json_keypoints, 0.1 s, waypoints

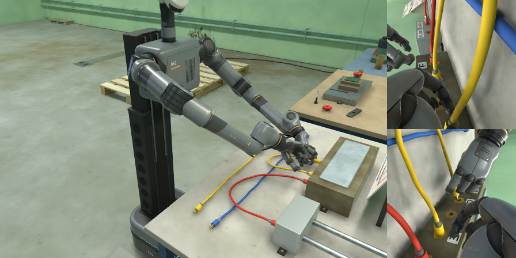R 725 -22 95, 74 -10 -66, 6 99 -9, 17, tips 17 23 108, 26 69 109, 6 44 75, -13 40 66. L 733 145 36, 84 6 -53, -12 99 -9, 5, tips 17 -30 108, 25 -58 109, 6 -45 64, -14 -43 56. Base. Camera 975 -1031 795, -54 69 -48, 80 60 -2
{"right": {"points": [635.4, -9.3, 174.6, 723.5, -39.9, 96.9, 725.7, -3.4, 93.6], "thumb": [17.5, 23.2, 108.0], "index": [26.0, 69.0, 109.0], "middle": [5.6, 43.8, 74.6], "ring": [-13.1, 40.1, 66.3]}, "left": {"points": [631.3, 138.6, 99.6, 731.1, 157.5, 34.6, 734.1, 133.0, 36.7], "thumb": [17.0, -30.1, 107.9], "index": [24.9, -57.9, 108.7], "middle": [5.6, -44.9, 63.5], "ring": [-13.5, -42.5, 56.4]}, "base": [0.0, 0.0, 0.000]}

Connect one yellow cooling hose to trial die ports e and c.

{"right": {"points": [635.8, -8.8, 174.0, 723.8, -40.2, 96.4, 726.1, -2.3, 93.0], "thumb": [17.8, 22.2, 108.0], "index": [26.2, 69.1, 108.8], "middle": [5.6, 43.8, 74.7], "ring": [-13.3, 40.6, 65.7]}, "left": {"points": [632.4, 139.7, 99.0, 733.1, 155.5, 35.0, 735.4, 135.7, 36.7], "thumb": [18.5, -36.1, 104.9], "index": [25.0, -52.3, 105.2], "middle": [5.6, -44.4, 63.7], "ring": [-13.3, -41.8, 57.0]}, "base": [0.4, 0.0, 0.001]}
